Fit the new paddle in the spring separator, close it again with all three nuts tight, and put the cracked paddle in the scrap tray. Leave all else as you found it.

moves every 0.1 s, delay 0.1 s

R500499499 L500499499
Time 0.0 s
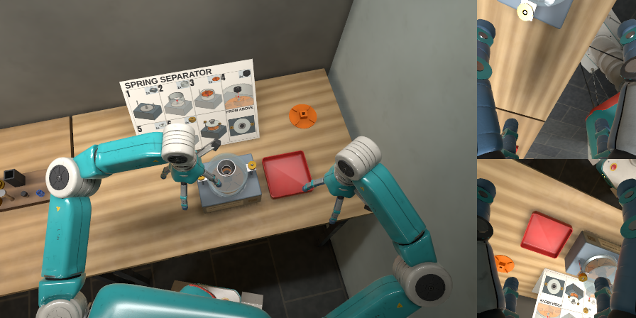C567 R558729325500600500401500517126t500427623i572500623m500572623r428500623e593708270 L466732335500600500599500484126t500573623i573500623m500427623r427500623e400708328

Ri502500499r498500499
Ri509500496r491500496
Ri512500494r488500494
Ri519500488r481500488
Ri515500490r485500490
Ri511500492r489500492
Ri507500495r493500495
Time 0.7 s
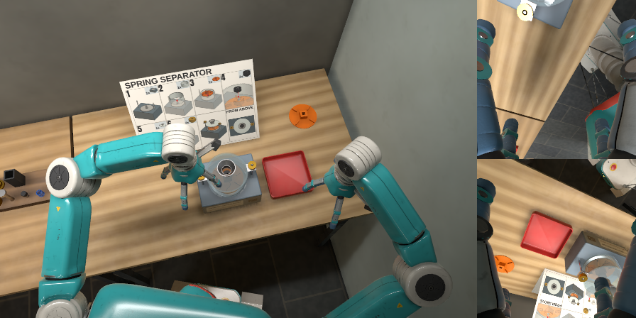C567 R558729325500600500401500517126t500427623i592500612m500572623r408500612e593708270 L466732335500600500599500484126t500573623i573500623m500427623r427500623e401708328

hold
hold
Li502500499r498500499
Li508500496r492500496
Li514500492r486500492
Li520500488r480500488
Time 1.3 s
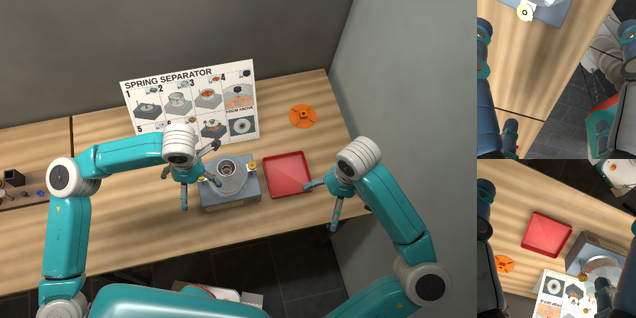C567 R558729325500600500401500517126t500427623i595500610m500572623r405500610e593708270 L466732335500600500599500484126t500573623i579500620m500427623r421500620e401708328

Li515500491r485500491
Li511500492r489500492
hold
hold
hold
B505500500
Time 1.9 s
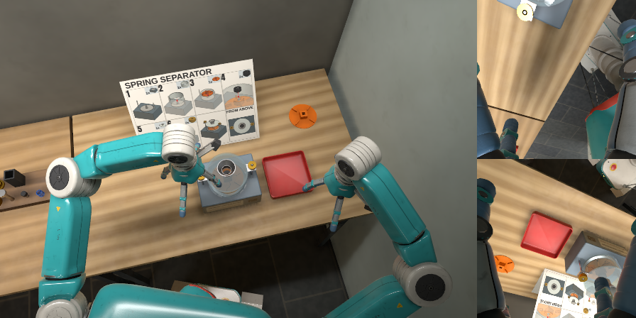C567 R558729325500600500401500517126t500427623i595500610m500572623r405500610e593708270 L466732335500600500599500484126t500573623i596500609m500427623r404500609e401708328

B519500500
B533500500
B540500500
B537500501
B527500501
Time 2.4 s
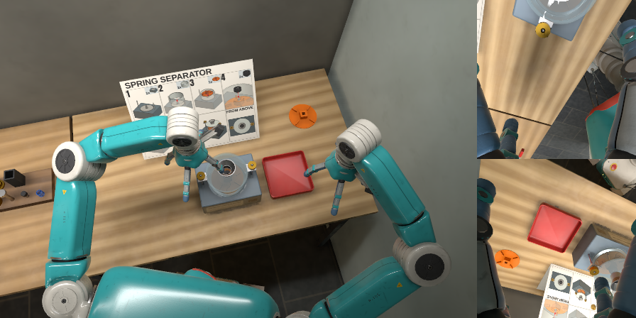C567 R560730339500600500401500517126t500427623i595500610m500572623r405500610e595708286 L468733350500600500599500484126t500573623i596500609m500427623r404500609e403708344

R499496495 B513500502
B506500511
B506500527
R499500501 L499499501 B508501544
R498500503 L498500502 B510502557
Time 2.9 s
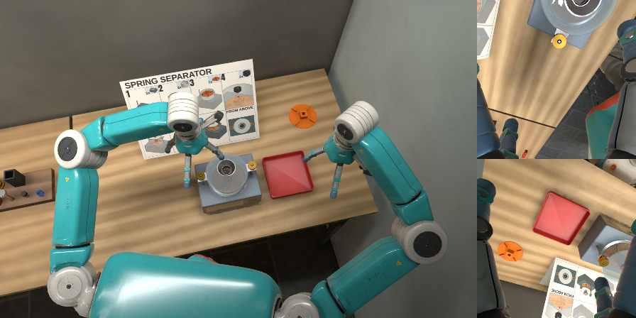C567 R557729349500600500401500512126t500427623i595500610m500572623r405500610e594708301 L465732355500600500599500489126t500573623i596500609m500427623r404500609e398708344

B511503563
B512506562
B512509558
B511511549
B509513535
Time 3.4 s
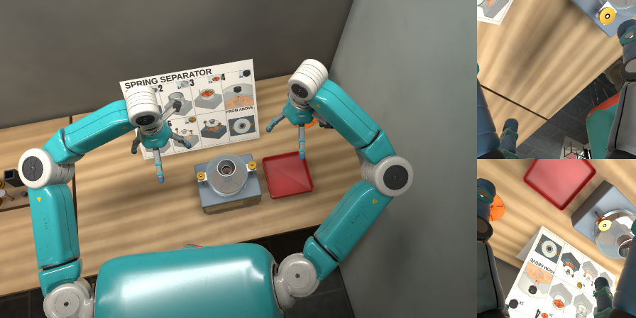C567 R530729377500600500401500486126t500427623i595500610m500572623r405500610e579708339 L440732359500600500599500515126t500573623i596500609m500427623r404500609e379708331

B506515522
B503517508
R503498497 L502498498
R502498497
hold
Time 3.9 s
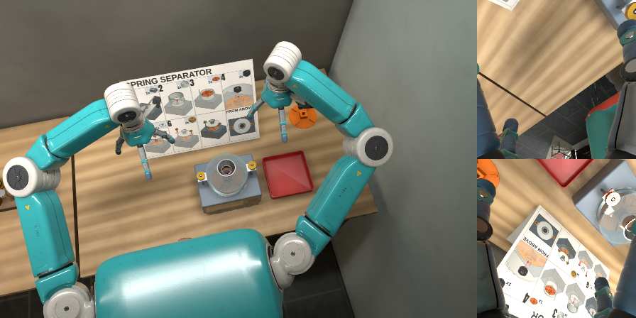C567 R524729384500600500402500479126t500427623i595500610m500572623r405500610e576708346 L434732360500600500598500521126t500573623i596500609m500427623r404500609e376708329

hold
hold
hold
hold
R498500497t500504500m500496500 B500500500
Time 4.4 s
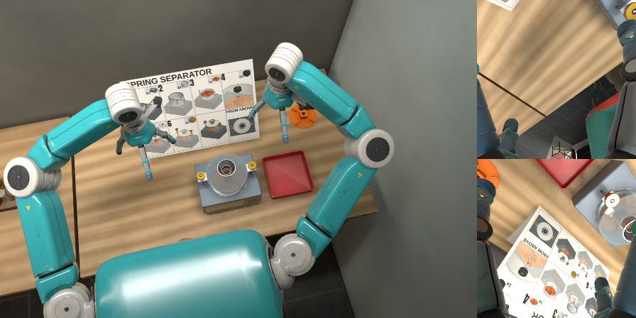C567 R524729384500600500402500479126t500427623i595500610m500572623r405500610e576708346 L434732360500600500598500521126t500573623i596500609m500427623r404500609e376708329

R497502495t500512500m500488500e502497497
R495504492t500512500e503495495
R495504490t500510499m500490499e504496495
R494505489t500507500m500490500e503495495
R493506488t500505500m500489500e503493494
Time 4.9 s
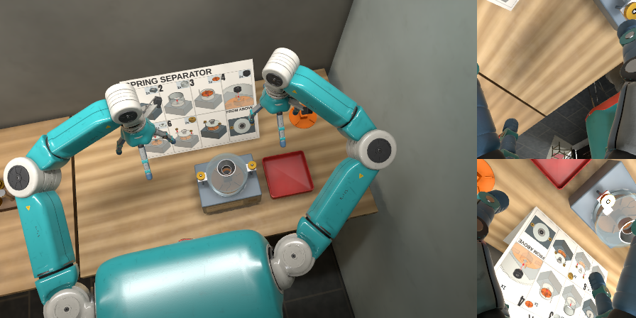C567 R522731381500600500402500480107t500440623i595500610m500560623r405500610e577707345 L434732360500600500598500521126t500573623i596500609m500427623r404500609e376708329

R492507487t500505500m500488500e503493494
R491508487t500506500m500489500e502493494
R491509486t500507500m500489500
R491508486t500508500m500488500
R490508486t500508500m500488500
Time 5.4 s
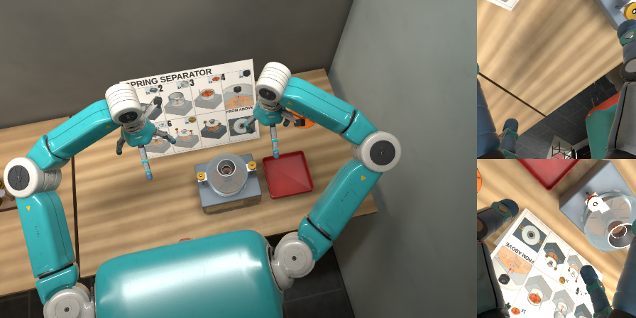C567 R517736374500600500402500480079t500450623i595500610m500543623r405500610e578704342 L434732360500600500598500521126t500573623i596500609m500427623r404500609e376709329

R490509485t500508500m500488500
R489511485t500508500m500495500
R490512486t500512500m500494500
R491514487t500512500
R492515488t500504499i501500499m500493498r499500499
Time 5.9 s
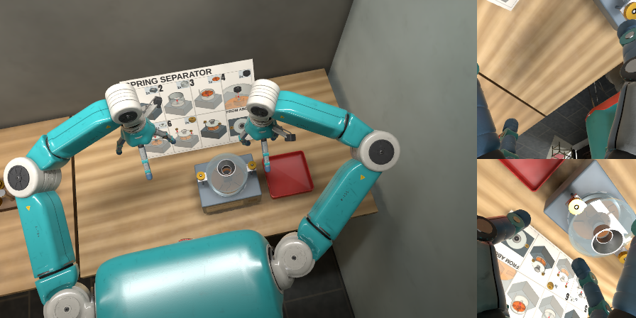C567 R511743367500600500402500480053t500465623i595500610m500531623r405500610e577704343 L434732360500600500598500521126t500573623i596500609m500427623r404500609e376708329

R493515489t500515494i499500500m500475489r501500500
R495514490t500505499i501500499m500494498r499500499
R496515492t500515495i500500499m500483492r500500499
R497515495t500496503i503500497m500513505r497500497
R498515497
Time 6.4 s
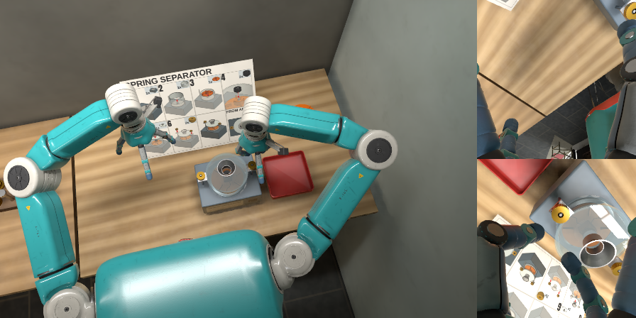C567 R508752362500600500402500480020t500480620i592500612m500513617r408500612e577707344 L434732360500600500598500521126t500573623i596500609m500427623r404500609e376708329

R499514497i502500498r498500498
R500512498
R500510499i502500498r498500498
R500509499i502500498r498500498
R500507499
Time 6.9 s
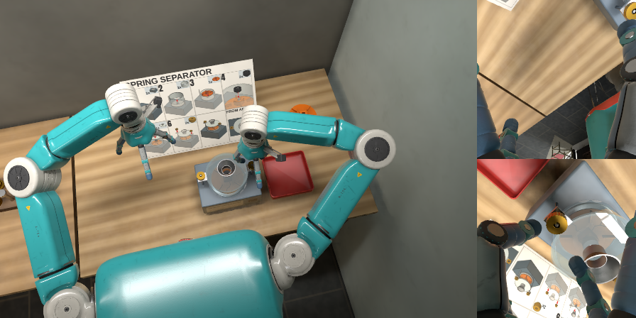C567 R507759361500600500402500480042t500472623i591500613m500527623r409500613e578709345 L434732360500600500598500521126t500573623i596500609m500427623r404500609e376708329

Ri503500497r496500497
hold
Ri504500496r496500497
Rr497500497
Rr497500497
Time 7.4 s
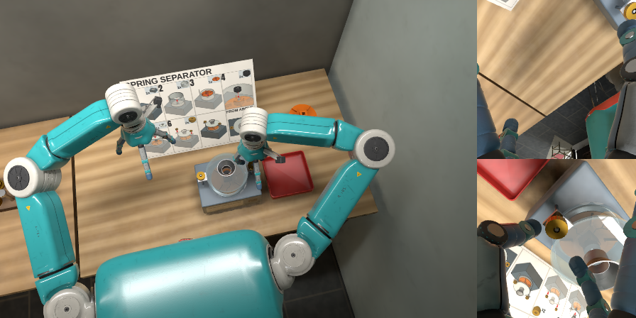C567 R507761361500600500402500479042t500472623i590500614m500528623r407500611e578710345 L434732360500600500598500521126t500573623i596500609m500427623r404500609e376708329

Rr497500497
hold
R500498499
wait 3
R501502499
R501506499
R501510498
R500512498
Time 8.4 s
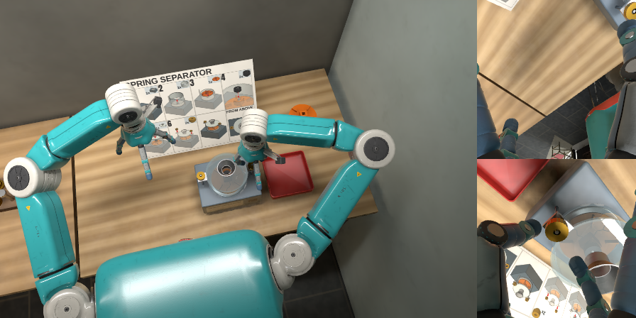C567 R508763361500600500402500479042t500472623i590500614m500528623r407500611e578711346 L434732360500600500598500521126t500573623i596500609m500427623r404500609e376708329

R500512499
R500512499
R500510499
R500507499
hold
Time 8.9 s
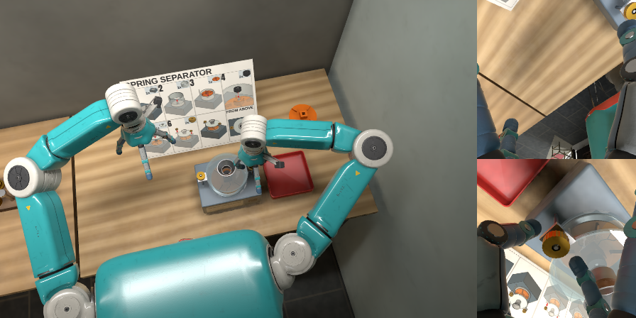C567 R507770361500600500402500479041t500472623i590500614m500527623r407500611e578713347 L434732360500600500598500521126t500573623i596500609m500427623r404500609e376708329

hold
hold
Rt500508500i506500494m500493500
R500500499t500502499m500498499
Rt500506498i504500496m500492498r499500499
Rt500509496i501500500m500487495r502500501
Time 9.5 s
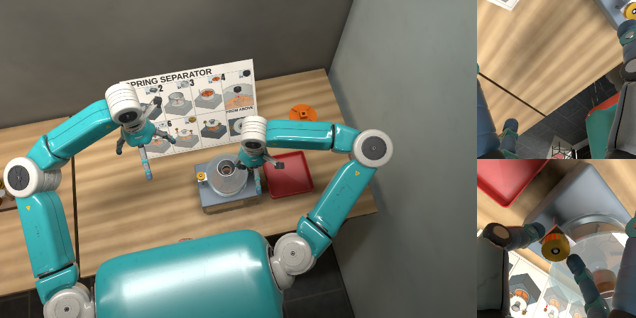C567 R507770361500600500402500480034t500476623i591500613m500523622r407500611e578714347 L434732360500600500598500521126t500573623i596500609m500427623r404500609e376708329

Rt500502501i505500496m500499501r497500497
Rt500501502m500500502
Rt500497501m500501501
Rt500504498i500500499m500493497r497500497
Rt500508496i496500503m500487494r501500501
Rt500503501i501500499m500502501r496500496
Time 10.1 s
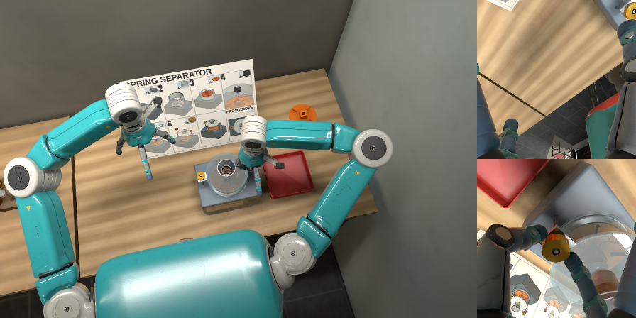C567 R507770361500600500402500479024t500481622i595500610m500518622r408500612e578714347 L434732360500600500598500521126t500573623i596500609m500427623r404500609e376708329

Rt500499501m500500501
Rt500502499i500500501m500495498r497500497
Rt500506497i495500504m500488495r501500500
Rt500506497r503500503
Rt500507497i493500505m500488495r504500503
Ri496500503m500489495r503500502
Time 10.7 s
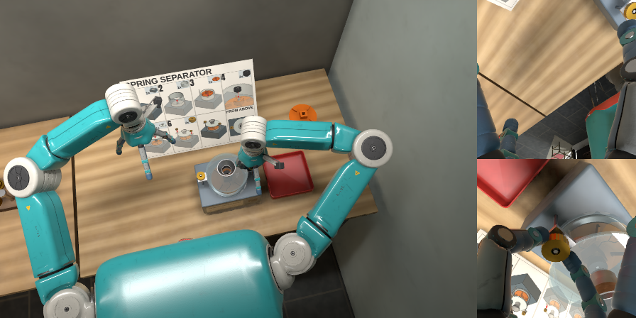C567 R507770361500600500402500479022t500482622i589500615m500517622r411500615e578714347 L434732360500600500598500521126t500573623i596500609m500427623r404500609e376708329

Rt500507497i498500501r503500502
R500499500r503500502
Rr504500502
hold
hold
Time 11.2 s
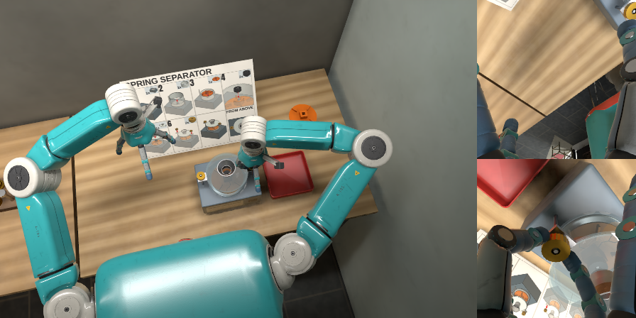C567 R507770361500600500402500479021t500482622i581500620m500517622r418500619e578714347 L434732360500600500598500521126t500573623i596500609m500427623r404500609e376708329

Ri503500498r504500502
Rr505500503
hold
hold
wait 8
R500498499500497500500
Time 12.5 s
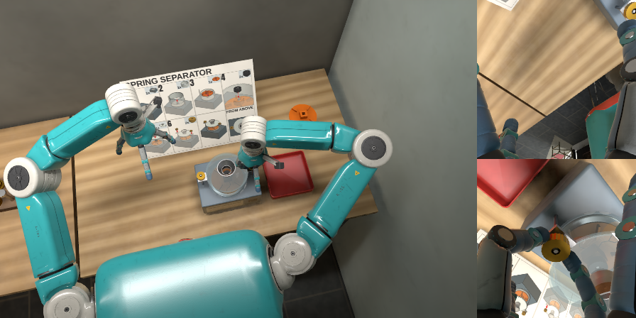C567 R507770361500600500402500479021t500482622i582500620m500517622r423500622e578714347 L434732360500600500598500521126t500573623i596500609m500427623r404500609e376708329

R500498499500491500500
R500499499500486500500
R500499499500484500500
R500498499500484500500
R500498500500485500500
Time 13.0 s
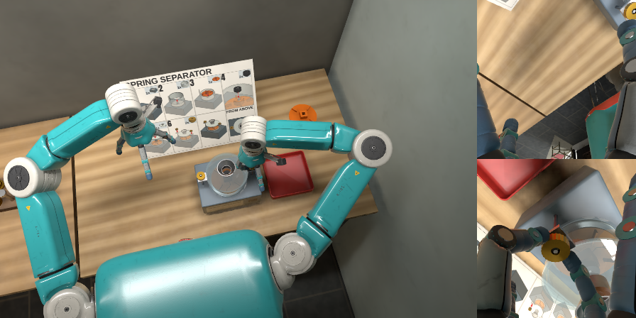C567 R507770361500600500409500460021t500482622i582500620m500517622r423500622e578715347 L434732360500600500598500521126t500573623i596500609m500427623r404500609e376708329

R500499500500485500500
R500499499500484500500
R501499499500484501500
R500499500500484501500
R500498499501485500500
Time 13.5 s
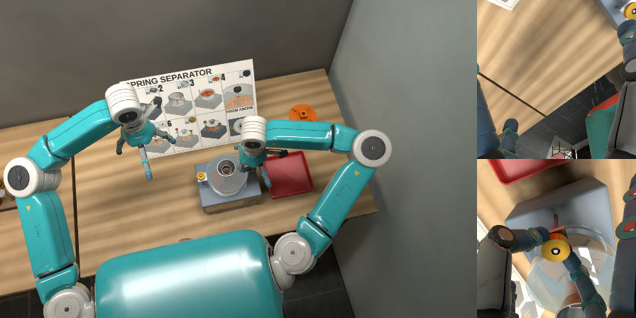C567 R507770361500600500424499435021t500482622i582500619m500517622r423500622e579716347 L434732360500600500598500521126t500573623i596500609m500427623r404500609e376708329

R500498499501485500500
R500499499500485500500
R500499500500484500500
R500498499500484500500
R501498499500485500500
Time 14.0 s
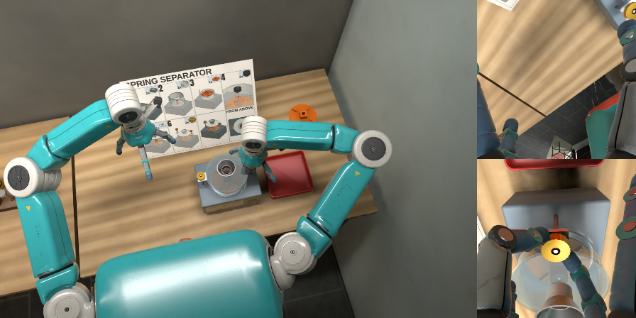C567 R507770361500600500443500418021t500482622i582500619m500517622r423500622e579717348 L434732360500600500598500521126t500573623i596500609m500427623r404500609e376708329

R501499499500485500500
R500499499500485500500
R500499499500488500500
R500499499500494500500
hold
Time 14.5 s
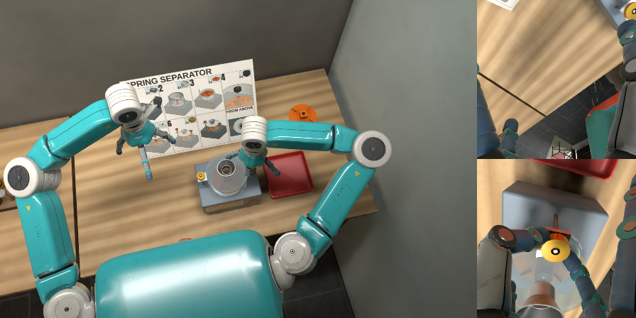C567 R507770361500600500468500405021t500482622i582500619m500517622r423500622e579718348 L434732360500600500598500521126t500573623i596500609m500427623r404500609e376708329

hold
R500498499500492500500
R501498499500476500500
R501499499500465500500
R500499497500460500500m500487494r499500499
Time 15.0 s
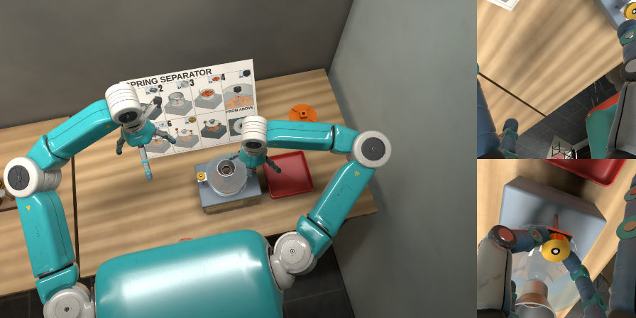C567 R508770362500600500483500401022t500483622i582500619m500518622r423500622e579718348 L434732360500600500598500521126t500573623i596500609m500427623r404500609e376708329

R500499494501510500500
Rm500473490r498500499
Rm500481492r499500499
R498498499t500506497m500489495
Rm500489496
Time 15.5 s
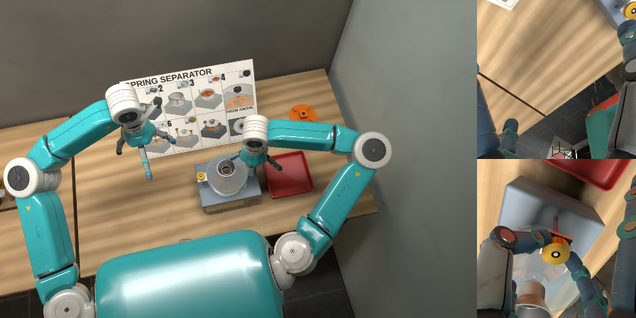C567 R508770362500600500483500401021t500485621i583500619m500519623r424500622e579719348 L435732359500600500598500521126t500573623i596500609m500427623r404500609e376708329

R500499499500501500500t500503499i501500499m500494498
R500499499500501500500t500499500i501500500m500499499
Rt500498500m500500499
Rt500497500i501500499m500502499
Rt500496501m500503500
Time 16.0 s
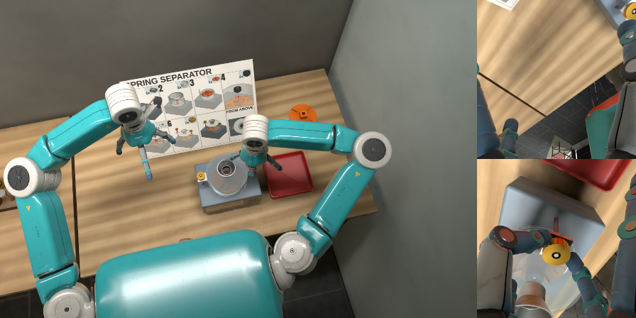C567 R508770362500600500483499401024t500484621i582500619m500521623r425500622e579719348 L434732360500600500598500521126t500573623i596500609m500427623r404500609e376708329

Ri499500501
Rt500498500m500502500r499500500
Rt500499500i499500501
Ri501500499r498500499
Rr497500499
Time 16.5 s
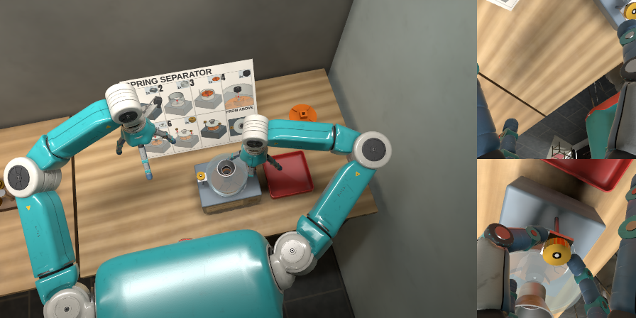C567 R508770362500600500483500401031t500480621i582500620m500524623r425500622e579719348 L434732360500600500598500521126t500573623i596500609m500427623r404500609e376708329

hold
Rr497500499
Rr498500499
Rr498500499
Rr498500499
R499498498500501500500
Rr498500499
R499499498500501500500r499500499
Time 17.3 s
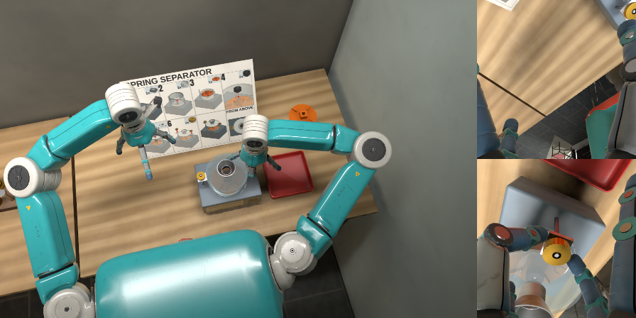C567 R508770362500600500482499402031t500480621i579500621m500524623r422500621e579719348 L434732360500600500598500521126t500573623i596500609m500427623r404500609e376708329

R499499497r500500499
Rr499500499
R499498498r499500499
hold
R499498499
Rr498500499
hold
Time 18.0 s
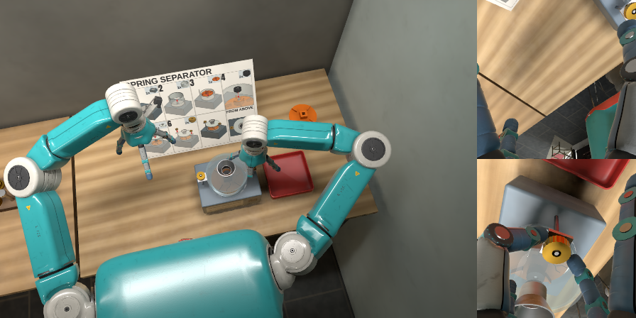C567 R508770362500600499481499402031t500480621i579500621m500524623r424500621e579719348 L434732360500600500598500521126t500573623i596500609m500427623r404500609e376708329

hold
Rt500501502i517500487m500495500r479500487
hold
Rt500502501
R499498499t500504500m500495500
Rt500505500m500500499r491500493
R499498499m500500499
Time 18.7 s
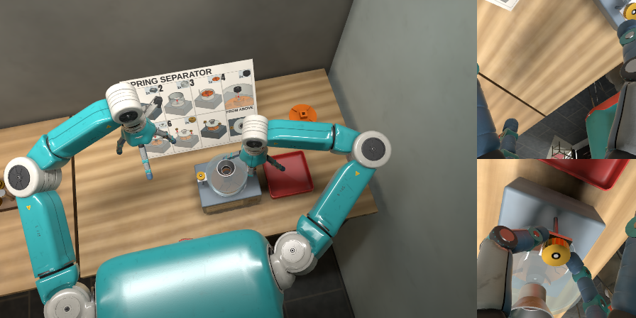C567 R508771362500600499481499402025t500482623i592500612m500521623r412500615e579719348 L435732360500600500598500521126t500573623i596500609m500427623r404500609e376708329

Rt500500499m500498499
R500498499500500500500t500503498i503500497m500492498r497500497
Rt500507496i501500499m500487495r502500501
Rt500509496i498500502m500484494r505500504
Ri496500503r505500504
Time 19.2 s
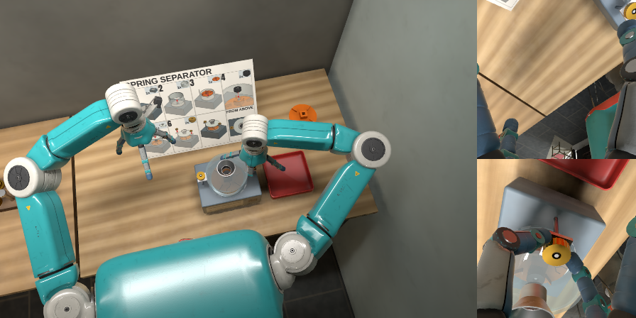C567 R508771362500600499480499402021t500485622i591500613m500520623r407500611e579719348 L434732360500600500598500521126t500573623i596500609m500427623r404500609e376708329

Ri496500503r505500504
Ri496500503r505500504
Ri496500503r506500504
Rr506500504
Ri498500501m500486493r506500504
Rr506500503
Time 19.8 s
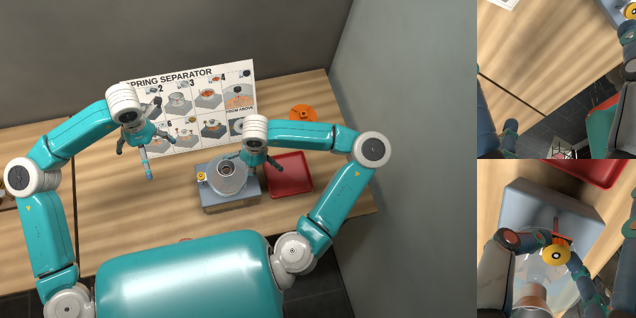C567 R508771362500600499480499402021t500485622i585500618m500519623r414500617e579719348 L434732360500600500598500521126t500573623i596500609m500427623r404500609e376708329

Rr506500503
hold
R500498499r506500503
hold
hold
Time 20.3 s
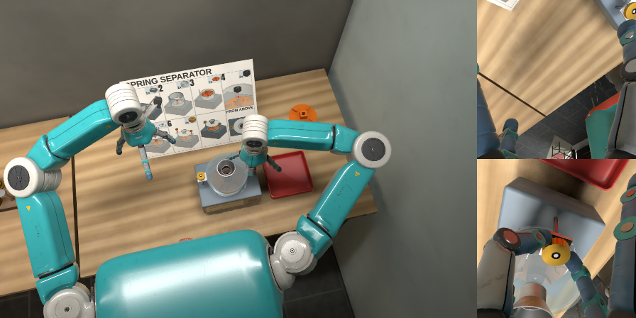C567 R508771362500600499481499402021t500485623i581500620m500519623r423500621e579719348 L434732360500600500598500521126t500573623i596500609m500427623r404500609e376708329

hold
hold
R500498499500498500500
R500498500500494500500
R500498500500491500500
R500498499500489500500
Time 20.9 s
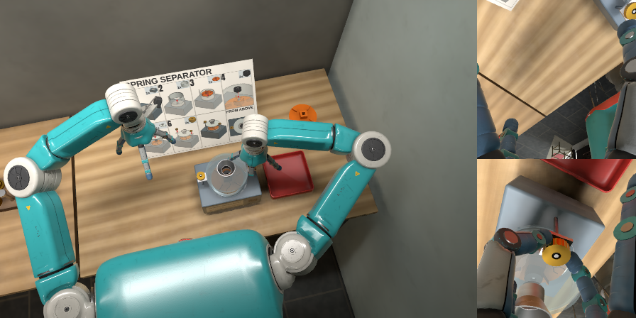C567 R508770362500600499487499401021t500486622i581500620m500521623r425500622e579719348 L434732360500600500598500521126t500573623i596500609m500427623r404500609e376708329

R500498498501488500500t500505497
R499498497501487500500t500503498m500483493
R499498496501485500500t500501499
R500499497501484500500t500502499
R500499496501483500500
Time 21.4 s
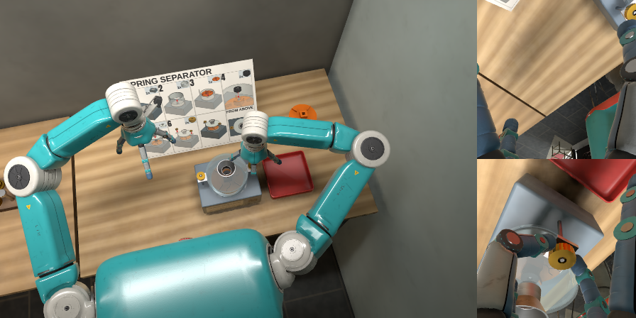C567 R508770364500600498502498400025t500490620i581500620m500529625r426500623e579720349 L434732360500600500598500521126t500573623i596500609m500427623r404500609e376708329

R500498496501503500500m500476491
hold
hold
Rt500501499m500480492
hold
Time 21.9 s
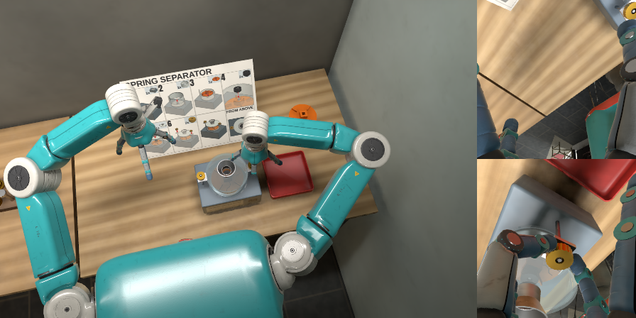C567 R509770364500600497497497400021t500491619i581500620m500525625r426500623e579720349 L435732360500600500598500521126t500573623i596500609m500427623r404500609e376708329

R500499499500500500500t500501500i502500499m500488496
Rt500500501i501500500m500498499r499500500
Rt500498501m500501500r501500500
Rt500497500m500503500r501500500
Rt500495500m500503500
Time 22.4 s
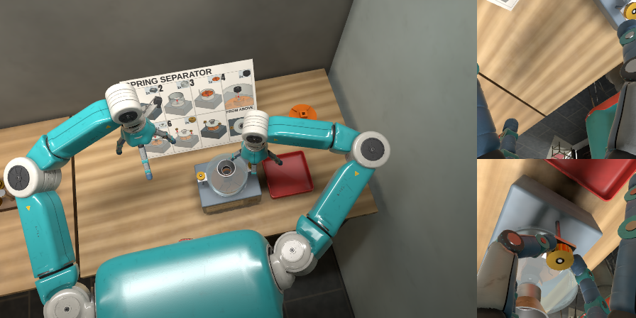C567 R509770364500600497496497400025t500490620i581500620m500528625r427500623e579720349 L434732360500600500598500521126t500573623i596500609m500427623r404500609e376708329

Rt500491501i503500498m500503499r494500497
Rt500490502i509500494m500501498r489500495
Rt500491502m500498498r483500491
Rt500494502i508500495m500496499r478500485
R499498498i505500496r479500484
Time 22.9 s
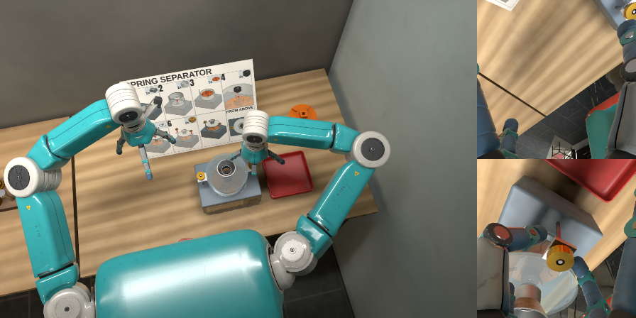C567 R509771364500600497496497400037t500478622i588500615m500529624r418500619e579720348 L435732360500600500598500521126t500573623i596500609m500427623r404500609e376709329

Rt500498501i504500497m500496500r483500486
Rm500495499r486500488
Ri503500497r487500487
Rt500499500i503500497m500494498
Ri503500497r487500487
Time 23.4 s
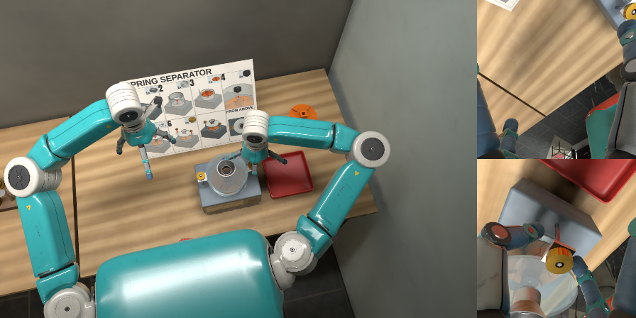C567 R509771364501600497495497400039t500475623i591500613m500528624r405500610e579720349 L435732360500600500598500521126t500573623i596500609m500427623r404500609e376708329

Ri503500497m500494498r487500486
R497495497m500494498
R496494497m500493498r486500484
R496493498r486500484
hold
R496493497501498502500m500493498r486500483
Rm500492498
hold
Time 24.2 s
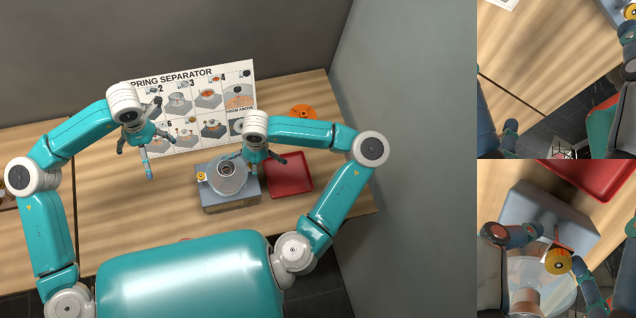C567 R510771364503600497494497400038t500475623i591500613m500527623r404500608e578720349 L435732360500600500598500521126t500573623i596500609m500427623r404500609e376708329

R495494497501503503500m500492498
R494496495501515503500
R494498494501525502500
R502500501500493499500m500493498r501500501
Rr506500506
